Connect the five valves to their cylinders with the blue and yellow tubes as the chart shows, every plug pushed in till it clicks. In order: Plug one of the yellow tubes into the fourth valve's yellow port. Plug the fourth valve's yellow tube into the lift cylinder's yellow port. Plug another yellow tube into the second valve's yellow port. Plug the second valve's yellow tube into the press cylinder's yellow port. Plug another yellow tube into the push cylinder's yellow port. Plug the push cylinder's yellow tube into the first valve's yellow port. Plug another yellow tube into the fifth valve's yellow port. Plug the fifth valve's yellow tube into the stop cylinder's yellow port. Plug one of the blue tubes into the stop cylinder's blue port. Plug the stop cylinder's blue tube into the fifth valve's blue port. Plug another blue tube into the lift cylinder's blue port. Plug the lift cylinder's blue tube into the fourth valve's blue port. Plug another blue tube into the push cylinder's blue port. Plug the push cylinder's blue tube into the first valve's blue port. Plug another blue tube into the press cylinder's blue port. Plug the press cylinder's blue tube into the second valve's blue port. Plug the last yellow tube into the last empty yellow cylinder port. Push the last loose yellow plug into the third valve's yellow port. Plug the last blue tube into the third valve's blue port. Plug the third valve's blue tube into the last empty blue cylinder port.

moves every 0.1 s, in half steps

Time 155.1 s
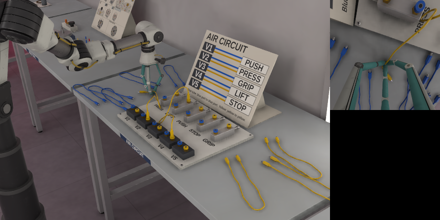C529 R470725708500600500406500467000t500494700i504504700m496504700e404649643

hold
hold
Rt500510496i489492494m512492494
Rt500497498i502500497m499500497
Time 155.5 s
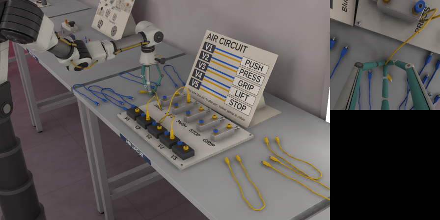C529 R470725708500600500406500467000t500494700i505504700m496504700e404649643

Rt500485499i514507499m486507499
Rt500482500i517509500m483509500
Rt500485501i514508501m485508501
Rt500495500m494503500
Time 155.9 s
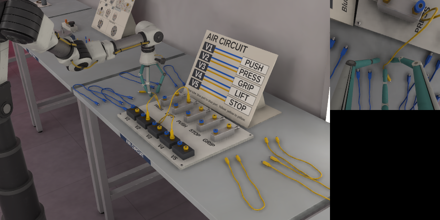C529 R470725708500600500406500467037t500475700i521512699m479513700e404649643

Ri501500500
Rt500501500
hold
hold
R497492492
